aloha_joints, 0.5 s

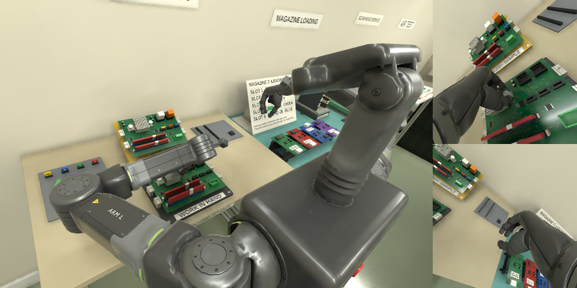R joints 123 78 -92 122 84 -83 44, 412 -330 251, 0 0 -100, 100 0 0, 15, tips 15 32 125, 24 61 126, 6 62 125, -10 41 66, -22 39 59. L joints 77 23 -82 118 37 -98 87, 445 19 63, 5 0 -100, -100 0 -5, 1, tips 15 -35 124, 16 -57 125, 6 -45 63, -10 -43 56, -21 -42 51. Torso joints 272. Camera -52 347 638, 58 -56 -59, -59 -79 16
[1.341, 0.409, -1.433, 2.057, 0.642, -1.709, 1.515, 0.01, 0.015, -0.035, 0.124, 0.016, -0.057, 0.125, 0.006, -0.045, 0.063, -0.010, -0.043, 0.056, -0.021, -0.042, 0.051, 2.138, 1.365, -1.601, 2.137, 1.460, -1.451, 0.775, 0.15, 0.015, 0.032, 0.125, 0.024, 0.061, 0.126, 0.006, 0.062, 0.125, -0.010, 0.041, 0.066, -0.022, 0.039, 0.059, 0.272]

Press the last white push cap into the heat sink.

[1.318, 0.410, -1.450, 2.048, 0.612, -1.691, 1.519, 0.00, 0.019, -0.060, 0.114, 0.021, -0.031, 0.113, 0.006, -0.045, 0.063, -0.010, -0.043, 0.056, -0.021, -0.042, 0.051, 2.138, 1.365, -1.601, 2.135, 1.460, -1.451, 0.774, 0.15, 0.015, 0.031, 0.125, 0.024, 0.061, 0.126, 0.006, 0.062, 0.125, -0.010, 0.041, 0.065, -0.021, 0.039, 0.059, 0.271]
